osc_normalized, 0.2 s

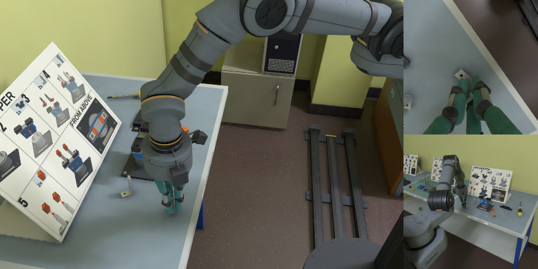R 610 193 35, 0 0 -100, -100 -10 0, 10. Base. Camera 436 707 733, 15 -73 -67, -98 -19 -1

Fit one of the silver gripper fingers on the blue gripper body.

[0.002, 0.001, 0.104, 0.000, 0.000, 0.000, 0.90, 0.000, 0.000, 0.000]
